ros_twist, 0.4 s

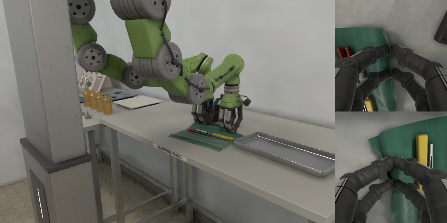R 563 -76 912, 0 0 -100, -100 0 0, 0, tips 18 -1 146, 18 6 146, -18 10 147, -18 -5 148. L 554 72 914, 0 0 -100, 100 0 0, 0, tips 19 5 148, 18 -9 148, -18 -6 146, -18 7 149. Base. Camera -350 -847 1321, 59 76 -27, 78 -62 -4

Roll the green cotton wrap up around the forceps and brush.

right_twist: {linear: {x: -0.010, y: -0.003, z: 0.018}, angular: {x: 0.00, y: -0.10, z: 0.26}}
right_gripper: {position: 0.000}
right_thumb: {thumb_x: 0.000, thumb_y: 0.000, thumb_z: 0.000}
right_index: {index_x: 0.000, index_y: 0.000, index_z: 0.000}
right_middle: {middle_x: 0.000, middle_y: 0.000, middle_z: 0.000}
right_ring: {ring_x: 0.000, ring_y: 0.000, ring_z: 0.000}
left_twist: {linear: {x: -0.020, y: -0.003, z: 0.028}, angular: {x: 0.00, y: -0.10, z: 0.26}}
left_gripper: {position: 0.000}
left_thumb: {thumb_x: 0.000, thumb_y: 0.000, thumb_z: 0.000}
left_index: {index_x: 0.000, index_y: 0.000, index_z: 0.000}
left_middle: {middle_x: 0.000, middle_y: 0.000, middle_z: 0.000}
left_ring: {ring_x: 0.000, ring_y: 0.000, ring_z: 0.000}
cmd_vel: {linear: {x: 0.000, y: 0.000}, angular: {z: 0.000}}
